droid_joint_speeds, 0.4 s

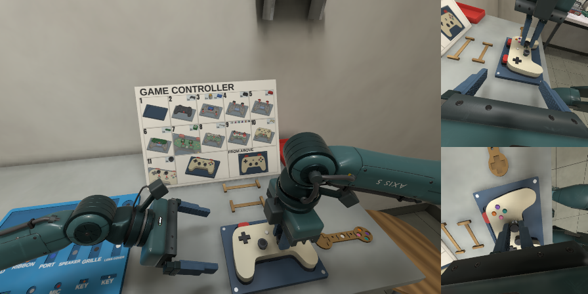R joints 77 42 -78 128 -96 99 -15, 338 -126 61, 0 0 -100, -99 -17 0, 19. L joints 44 57 -65 133 80 -36 -20, 337 28 63, 14 -85 -50, -99 -16 0, 110. Torso joints 253. Base. Head 0 36. Camera 117 0 447, 81 0 -58, 0 -100 0

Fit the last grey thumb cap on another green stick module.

[-0.01, 0.00, -0.01, 0.00, -0.02, -0.01, 0.00, 0.90, 0.00, 0.00, 0.00, 0.00, 0.00, 0.00, 0.00, 0.00, 0.000, 0.000, 0.000, 0.000, 0.00, 0.00]
